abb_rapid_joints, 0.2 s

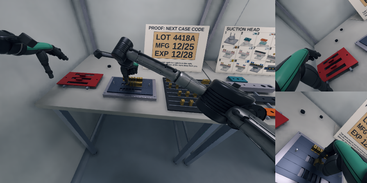R joints 88 9 -68 77 37 -92 67, 632 26 55, 0 0 -100, 99 -17 0, 3, tips 16 33 124, 17 56 126, 6 45 62, -11 43 56, -22 42 51. L joints 86 73 -58 103 71 -59 22, 612 332 150, 24 -4 -97, -96 15 -24, 96, tips 15 12 123, 21 -106 124, 4 -106 125, -13 -107 122, -28 -104 102. Torso joints 180. Base. Camera 181 -4 373, 74 -4 -67, -5 -100 1
T_ROB_R: MoveAbsJ [87.9,9.3,-68.2,77.1,36.8,-92.0,67.0], vmax, fine, tool0;
T_ROB_R: g_MoveTo 2.8;
T_ROB_R: Set_thumb [15.8,32.8,124.4];
T_ROB_R: Set_index [17.4,56.4,126.3];
T_ROB_R: Set_middle [6.4,45.0,62.4];
T_ROB_R: Set_ring [-10.5,42.6,55.7];
T_ROB_R: Set_little [-21.9,41.6,51.2];
T_ROB_L: MoveAbsJ [85.6,72.9,-57.7,102.8,71.5,-59.4,21.9], vmax, fine, tool0;
T_ROB_L: g_MoveTo 96.0;
T_ROB_L: Set_thumb [15.1,12.0,123.1];
T_ROB_L: Set_index [21.1,-105.7,124.2];
T_ROB_L: Set_middle [4.0,-106.2,125.3];
T_ROB_L: Set_ring [-12.5,-106.9,121.5];
T_ROB_L: Set_little [-28.1,-104.4,102.2];
Set_torso [180.0];
Set_base [0.0,0.0,0.0];

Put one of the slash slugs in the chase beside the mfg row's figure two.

T_ROB_R: MoveAbsJ [87.7,9.4,-68.4,76.7,35.8,-92.3,68.5], vmax, fine, tool0;
T_ROB_R: g_MoveTo 0.0;
T_ROB_R: Set_thumb [18.7,47.8,119.4];
T_ROB_R: Set_index [18.9,41.0,120.7];
T_ROB_R: Set_ring [-10.8,42.9,55.2];
T_ROB_R: Set_little [-21.4,41.5,51.2];
Set_base [0.0,-0.1,0.0];
